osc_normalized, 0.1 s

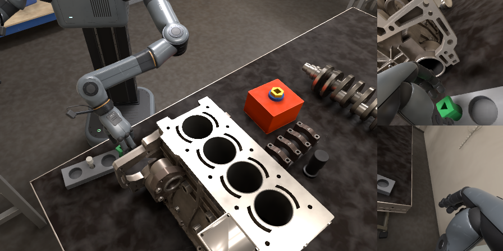R 542 -251 947, 0 0 -100, 100 0 0, 96, tips 17 -13 122, 29 106 123, 6 107 125, -18 107 121. L 647 119 781, -1 1 -100, -69 -72 0, 45, tips 17 -16 124, 26 -77 125, 6 -78 125, -13 -41 66. Camera 1214 274 1568, -63 8 -77, 10 100 3

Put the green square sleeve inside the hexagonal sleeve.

[0.000, 0.000, 0.000, 0.000, 0.000, 0.000, -1.00, 0.000, 0.000, 0.000, 0.000, 0.000, 0.000, 0.000, 0.000, 0.000, 0.000, 0.000, 0.000, -0.001, 0.001, -0.019, 0.000, 0.000, 0.000, 0.14, 0.000, 0.019, 0.000, 0.000, 0.000, 0.000, 0.000, 0.000, 0.000, 0.000, 0.000, 0.000]
